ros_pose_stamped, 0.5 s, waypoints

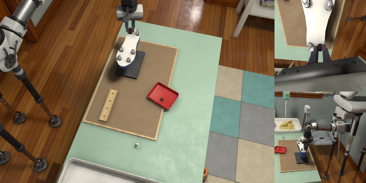R 714 293 184, 0 -1 -100, -98 -21 0, 15. Camera 865 -550 1051, -7 51 -86, 99 14 0
pose: {position: {x: 0.7145, y: 0.2926, z: 0.1842}, orientation: {x: 0.778, y: -0.629, z: 0.002, w: 0.003}}
gripper: {position: 0.0148}

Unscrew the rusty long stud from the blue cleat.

pose: {position: {x: 0.7138, y: 0.2934, z: 0.1843}, orientation: {x: 0.897, y: -0.443, z: 0.002, w: 0.003}}
gripper: {position: 0.0298}
